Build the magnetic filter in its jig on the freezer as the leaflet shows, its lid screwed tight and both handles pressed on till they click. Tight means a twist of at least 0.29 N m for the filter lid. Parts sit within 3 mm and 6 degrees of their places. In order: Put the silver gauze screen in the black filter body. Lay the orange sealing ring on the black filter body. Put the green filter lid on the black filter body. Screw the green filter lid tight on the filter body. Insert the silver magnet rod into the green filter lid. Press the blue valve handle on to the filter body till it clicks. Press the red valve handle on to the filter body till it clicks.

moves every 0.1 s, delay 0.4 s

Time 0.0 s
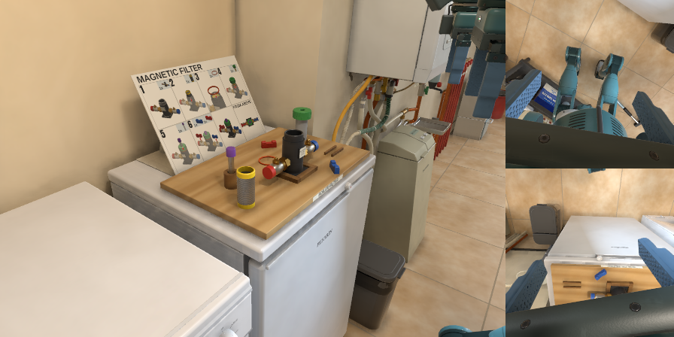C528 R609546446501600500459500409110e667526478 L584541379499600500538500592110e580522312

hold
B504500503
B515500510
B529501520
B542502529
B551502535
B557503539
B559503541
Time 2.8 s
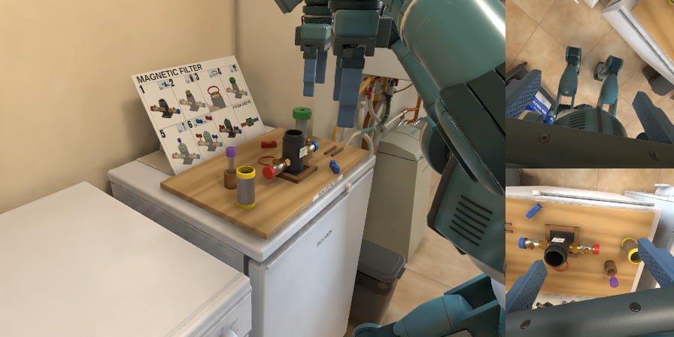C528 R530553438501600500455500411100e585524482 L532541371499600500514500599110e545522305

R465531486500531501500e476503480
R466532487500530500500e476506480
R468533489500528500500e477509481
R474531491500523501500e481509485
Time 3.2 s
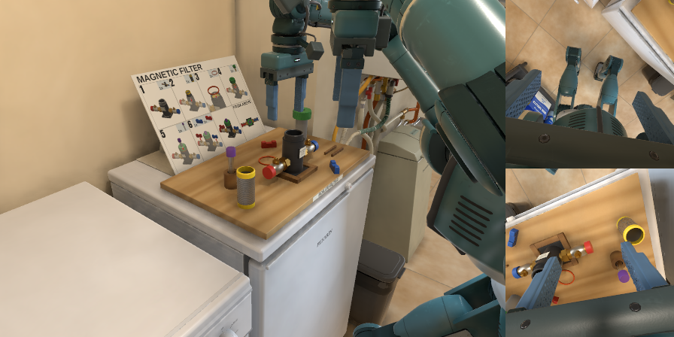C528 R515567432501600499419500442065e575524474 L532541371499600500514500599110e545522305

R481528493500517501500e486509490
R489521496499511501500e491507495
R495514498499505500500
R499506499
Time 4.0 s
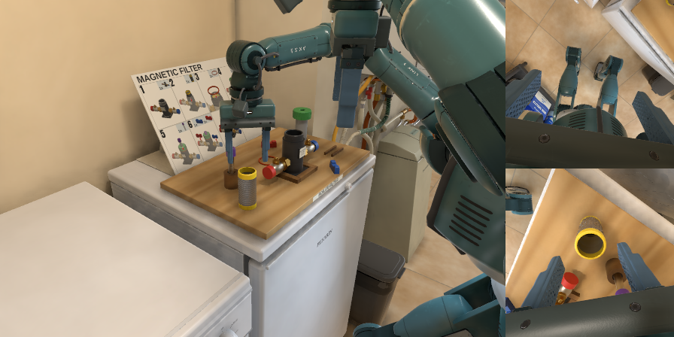C528 R498588425501600499400501491065e561530464 L532541371499600500514500599110e545522305

R505494493500507500500
R510491486500513500500
R514491481500519500500
R515496480500521499500
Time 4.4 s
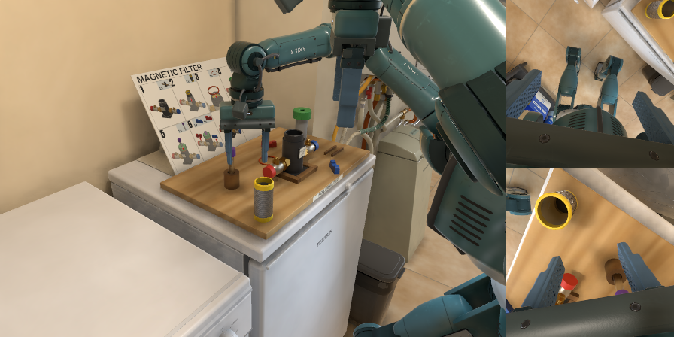C528 R498587425500600499400500493065e562529464 L532541371499600500514500599110e545522305

R514503481500519499500
R508508488500512500500
R504509496500505500500
R501507499
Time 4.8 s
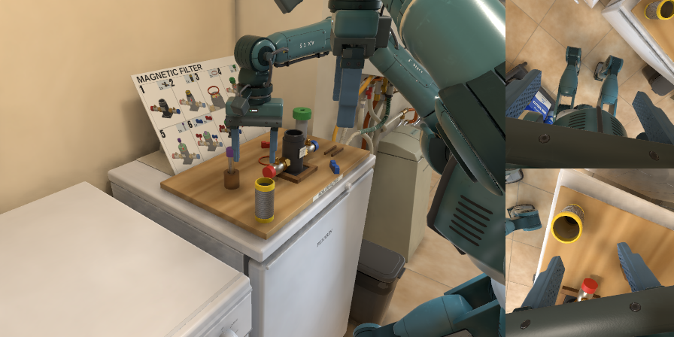C528 R503584417500600499402500518065e564525461 L532541371499600500514500599110e545522305

hold
R500500500500500500500
hold
R500500500
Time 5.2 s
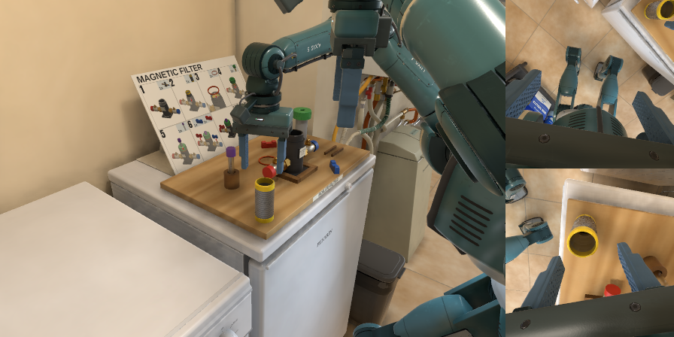C528 R505588414500600499404500530065e564524460 L532541371499600500514500599110e545522305

R501503498
R503507495e500498497
R503512495e499499497
R502515496
R502514498
R501508499500500500470
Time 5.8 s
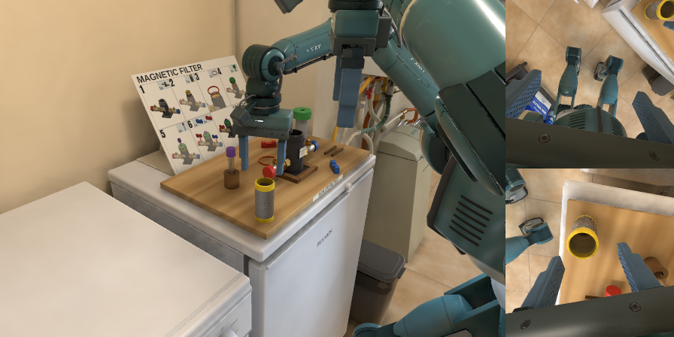C528 R506589414500600499404500530065e564524460 L532541371499600500514500599110e545522305

R500504499
hold
hold
hold
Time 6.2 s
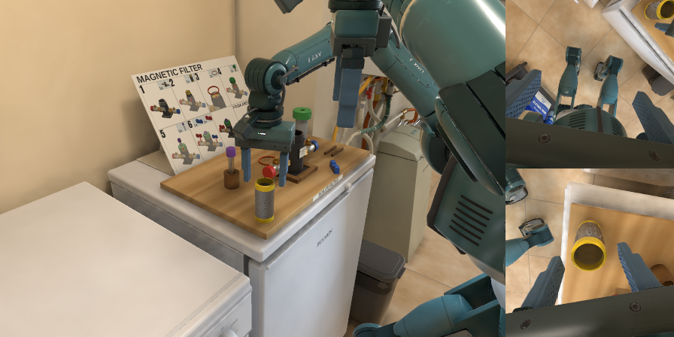C528 R507594412500600499404500530063e563525459 L532542371499600500514500599110e545522305

hold
R500500500500500500494
R500497501
R500492501
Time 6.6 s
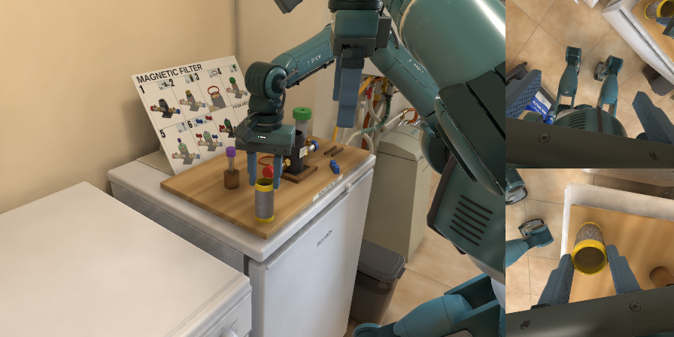C528 R507595412500600499404500530040e563525459 L532541371499600500514500599110e545522305

R502483504500503500500
R505476510500509500500
R509471519500516500500
R512469529500523500500e521493520
R514470535500528500500e522498527
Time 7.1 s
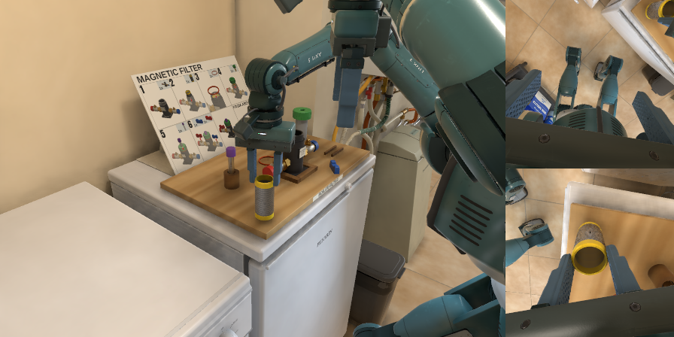C528 R507591413500600499405500531040e564524460 L532542371499600500514500599110e545522305

R515473539500531500500e522500528
R515476540500532499500e521503528
R514477541501532499500e521504525
R515479542501533500500e521506524
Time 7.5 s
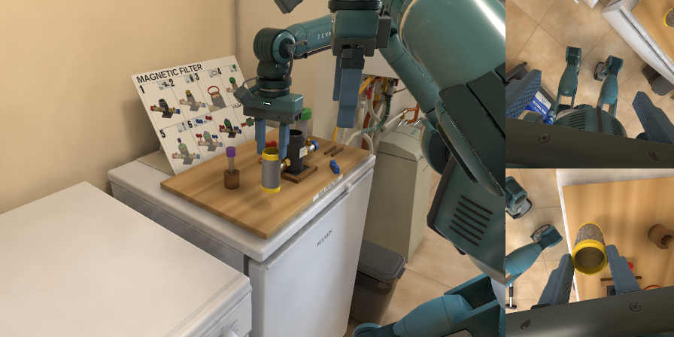C528 R512578424499600499421500561040e573521468 L532542371499600500514500599110e545522305

R517480542501534500500
R518483542500534500500e524506521
R518486542500534499500e522509521
R516490540500531499500e518511519
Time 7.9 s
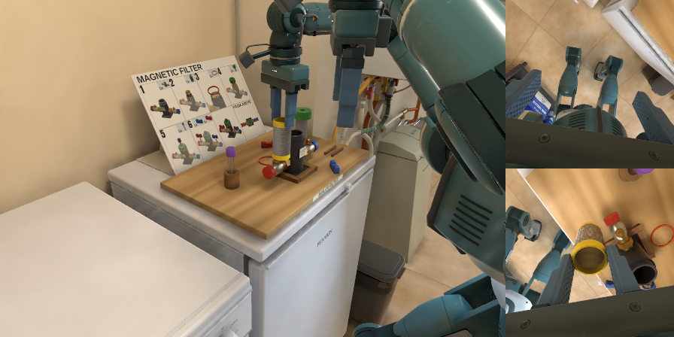C528 R518568443499600500460500592040e583523480 L532542371499600500514500599110e545522305

R512495533501527500500e513512516
R507500523501519500500e508510511
R504505513500511499500
R502505506500505500500
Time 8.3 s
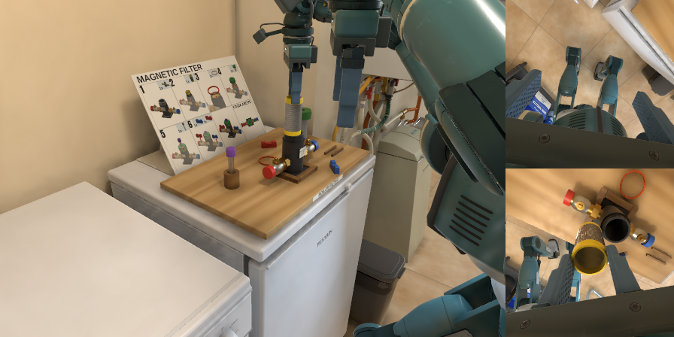C528 R526561461499600499510501600040e593526490 L532541371499600500514500599110e545522305

R500503502
hold
hold
R500500500
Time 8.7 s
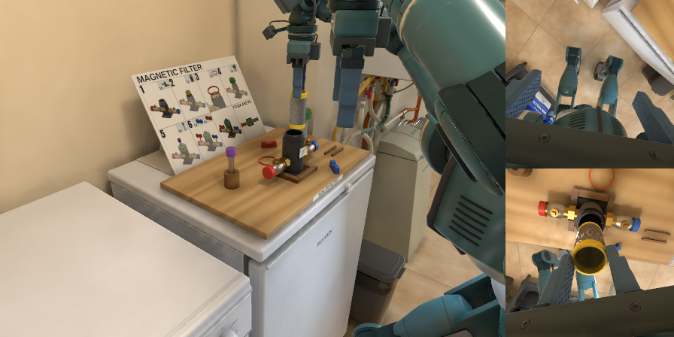C528 R528563468499600500529500596040e596530493 L532541371499600500514500599110e545522305

R499501501
R497503502
R496507502
R497510501
R498514500
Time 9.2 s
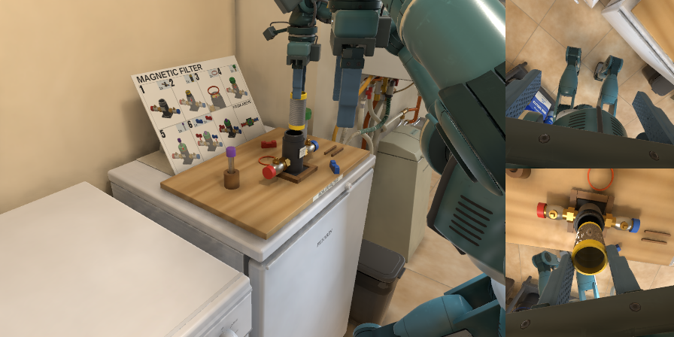C528 R528563469499600500529500596040e596530493 L532541371499600500514500599110e545522305

R499518500
R500523501
R500530500
R500532500e498517510
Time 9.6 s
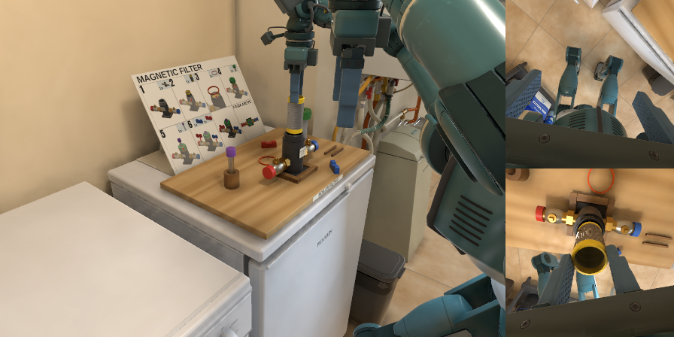C528 R526567469499600500529500596040e595532494 L532541371499600500514500599110e545522305

R500529500e498516509
R500523500
R500515499
R500507499
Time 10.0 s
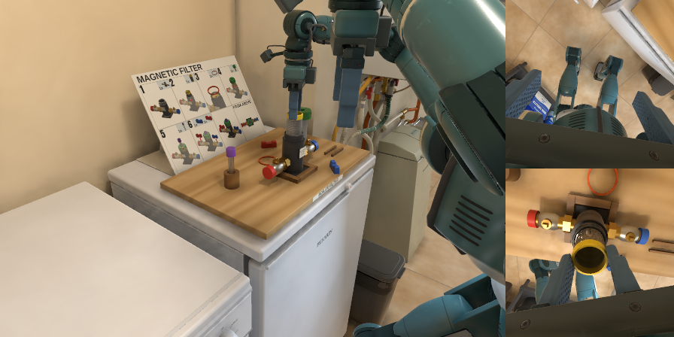C528 R526580469499600500529500596040e595537498 L532541371499600500514500599110e545522305

R500502500
hold
R500500500
hold
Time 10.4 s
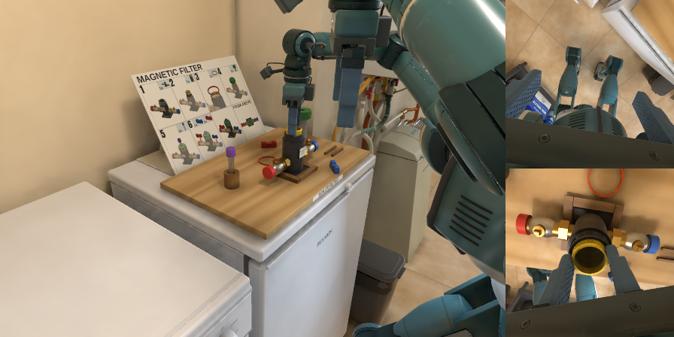C528 R526587469499600500529500596040e595541500 L532541371499600500514500599110e545522305

R500500500500500500514
R500500500500500500512
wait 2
R499497500500501500507
R499492501
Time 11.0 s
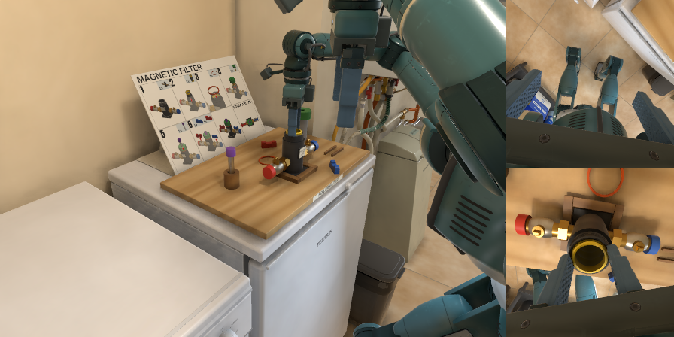C528 R526587469499600500529500596051e595541500 L532541371499600500514500599110e545522305

R495489506500505500532
R487490514500513500500
R479500522500521499500
R474514528500526499500
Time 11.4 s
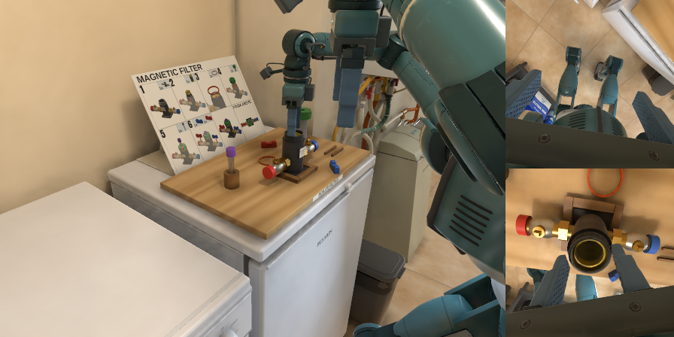C528 R526585469499600500530500595059e595540500 L532541371499600500514500599110e545522305

R475527528501525500500e484513501
R480537523501519501500e486521505
R485542515500513501500e490525507
R491541507500507501500e493521506
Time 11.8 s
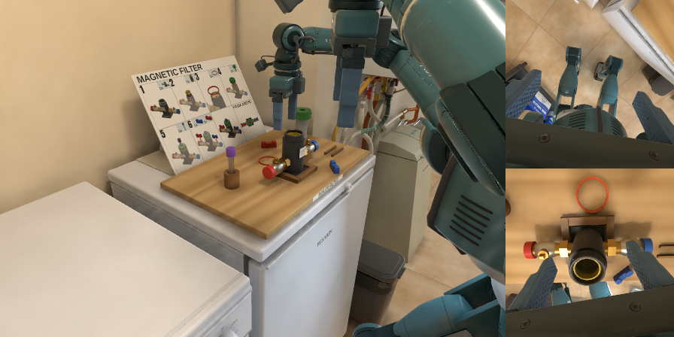C528 R517586478500600500556500583084e590540498 L532541371499600500514500599110e545522305

R496533502500503500500e497512503
R499522500
R500512500
R500505500
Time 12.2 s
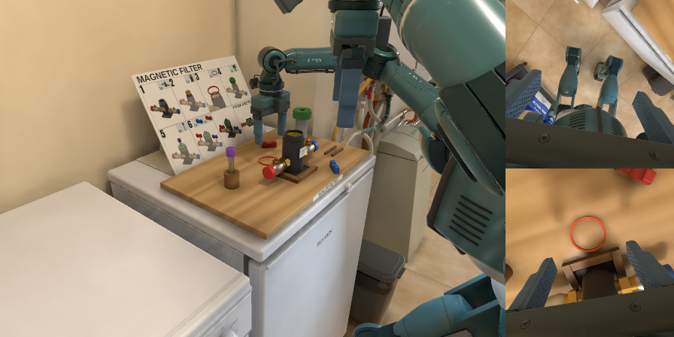C528 R511603486500600500573500569084e585549500 L532541371499600500514500599110e545522305

hold
hold
hold
hold
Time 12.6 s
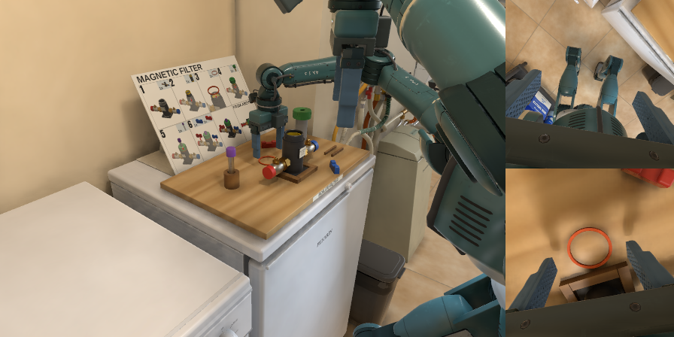C528 R510610486500600500573500568084e584551500 L532541371499600500514500599110e545522305

hold
R501499500
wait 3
R500503499
R500507499
R500512500e500511504
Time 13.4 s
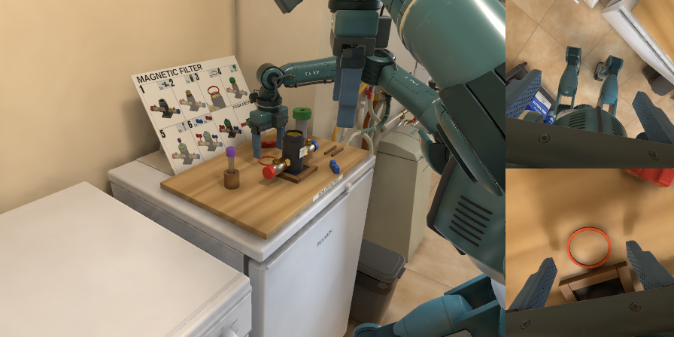C528 R511609486500600500573500568084e585551500 L532541371499600500514500599110e545522305

R500515500
R501512500
R500507500501500501460
R500504500500500501460
R500502500500500500460
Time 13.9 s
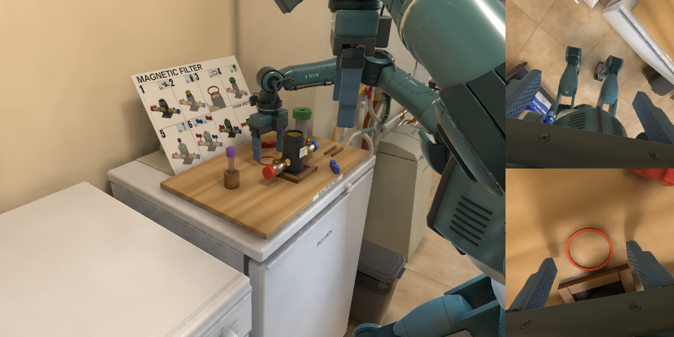C528 R511613485500600500573500568084e584554501 L532541371499600500514500599110e545522305

R500502499500500500467
hold
hold
R500502500
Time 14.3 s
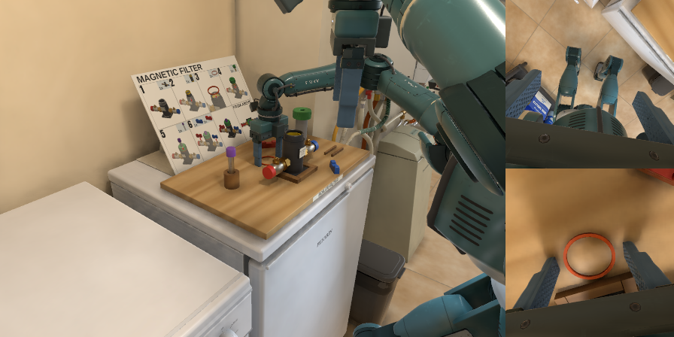C528 R511616486499600501573500568068e585555502 L532541371499600500514500599110e545522305

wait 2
R500497500
R500490500
R500476500
R500465499
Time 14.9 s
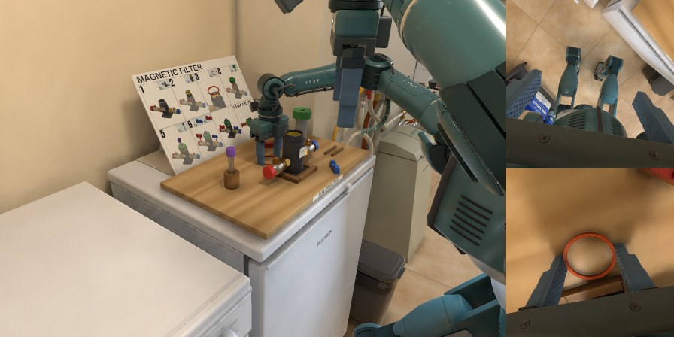C528 R511616485499600501573500568058e585555502 L532541371499600500514500599110e545522305

R500457499
R501453499500499499500
R506453495500494499500
R513457489500488500500e507483496
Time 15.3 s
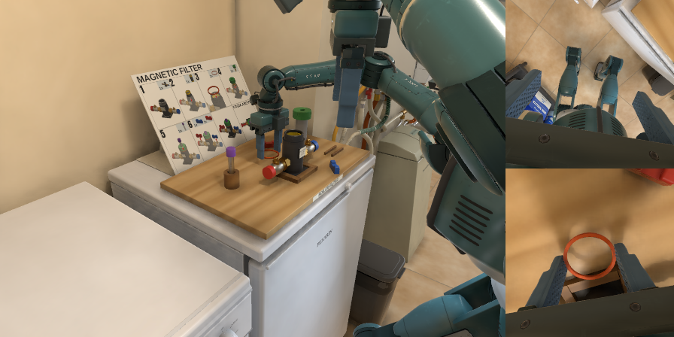C528 R511606485499600501573500568058e585552501 L532541371499600500514500599110e545522305

R521468480500480500500
R527482473500474500500
R526495474500475499500
R521504478500479499500
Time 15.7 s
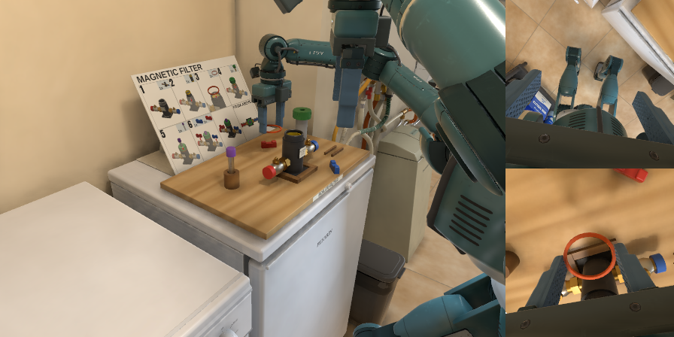C528 R514586483499600500566500575058e587545499 L532541371499600500514500599110e545522305

R514508485499486499500
R507509492499493500500
R502506497
hold
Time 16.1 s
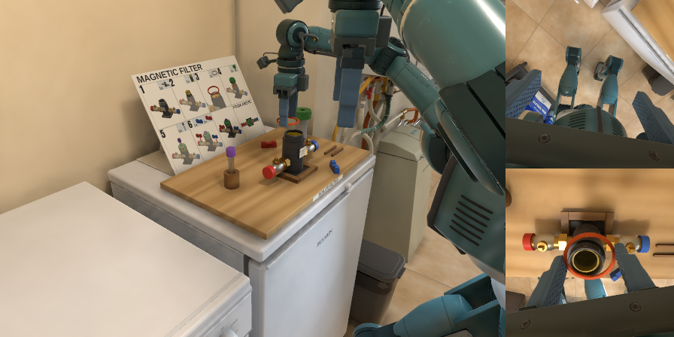C528 R524582471499600501535499594058e592545501 L532541371499600500514500599110e545522305

R500500500
hold
hold
R500502500
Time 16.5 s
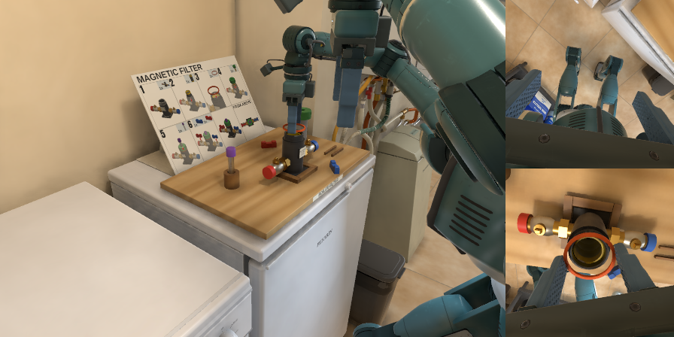C528 R526585469499600500530500596058e593546502 L532541371499600500514500599110e545522305

R500505499
R499506499
R499506500
R500505500
R500505501
R500506500
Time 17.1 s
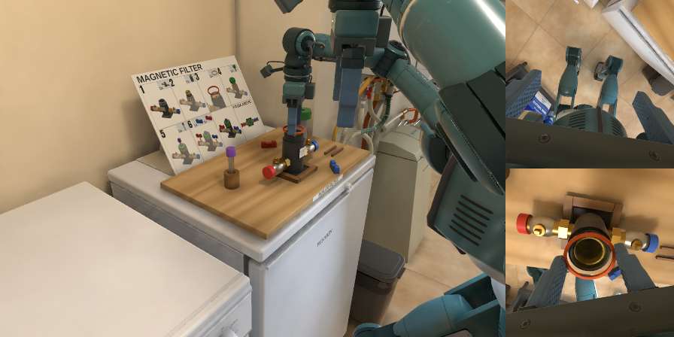C528 R526586469499600500530500596058e593547502 L532541371499600500514500599110e545522305

R500506500
R500506500
R500505500
R500505500
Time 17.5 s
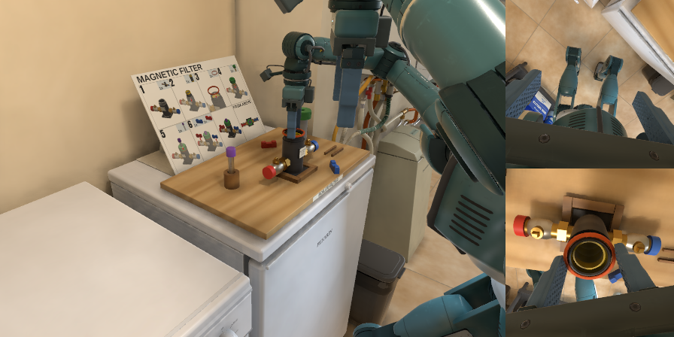C528 R526589469499600500530500595058e593548503 L532541371499600500514500599110e545522305

R500505500
R500503500
hold
hold
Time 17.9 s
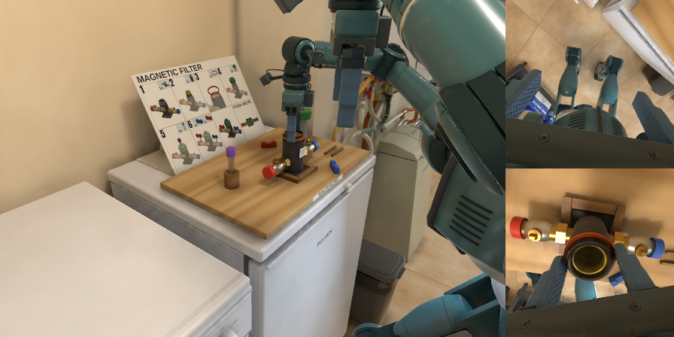C528 R526591469499600500530500596058e593549503 L532541371499600500514500599110e545522305

R500500500
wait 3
R500500500500500500514
R500500500500500500513
hold
hold
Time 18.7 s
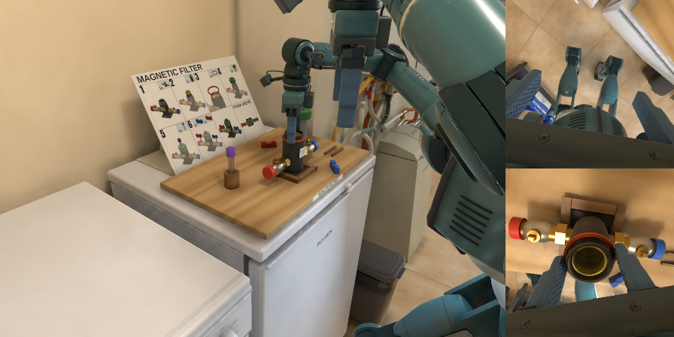C528 R526591469499600500530500596058e593549503 L532541371499600500514500599110e545522305

R500498500500500500507
R500493500
R500487500
R500483501500498500500
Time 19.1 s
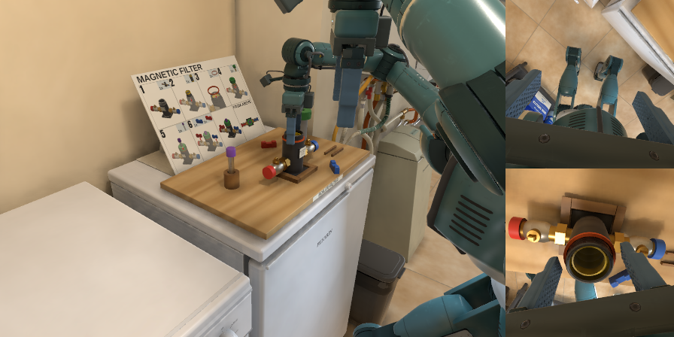C528 R526591469499600500530500596071e593549503 L532541371499600500514500599110e545522305

R501483507500494500500
R504485517500486500500
R507488528500477500504
R509491540500469500500
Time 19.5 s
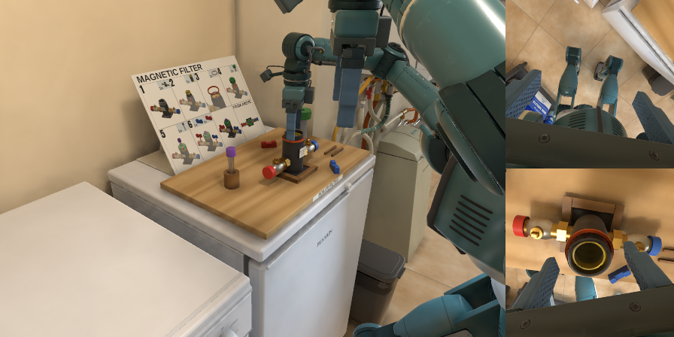C528 R526586469499600500528500596078e593548502 L532541371499600500514500599110e545522305

R511493547500463500500
R513495550500459500500e518511508
R514497550501457500500e517508506
R512498550501457500500
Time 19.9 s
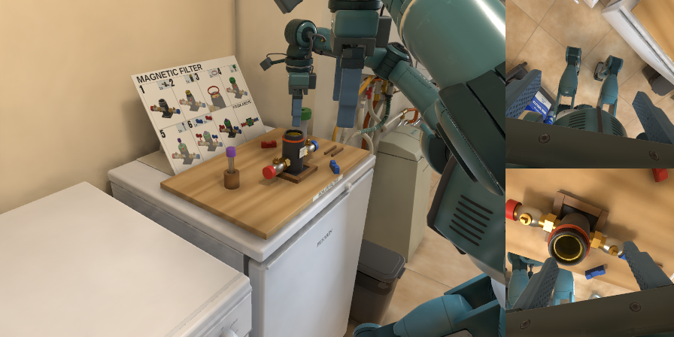C528 R529581481499600500496500600082e597550505 L532541371499600500514500599110e545522305

R510501550500458500500
R510504549500458500500
R509506546501461500500
R508509540501468500500
